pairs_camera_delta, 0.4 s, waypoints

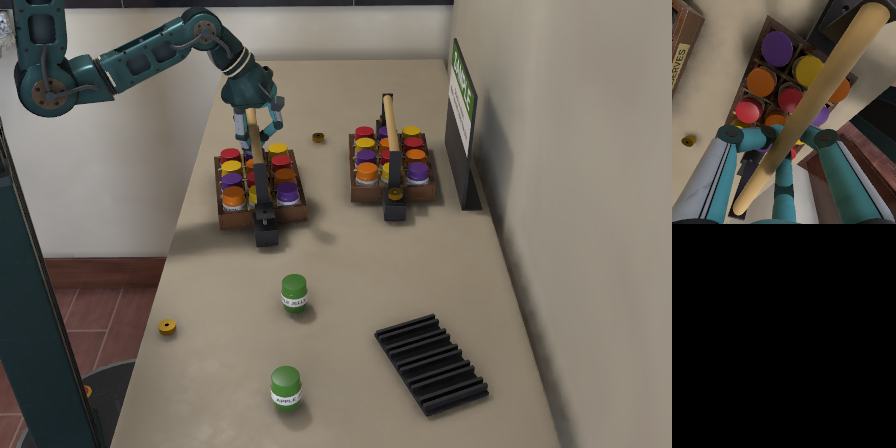R -155 -148 1358, 1 81 58, -99 10 -12, 0, tips 0 -6 145, 5 3 151, -5 3 151. Base. Camera 1632, -1 -81 -59

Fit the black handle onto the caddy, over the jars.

position x=-2 y=+4 z=+2 grip=+34 thumb thumb_x=+0 thumb_y=+13 thumb_z=-9 index index_x=-35 index_y=-20 index_z=-34 middle middle_x=+34 middle_y=-20 middle_z=-33 | base forward=+0 left=+0 turn_left=+0.0
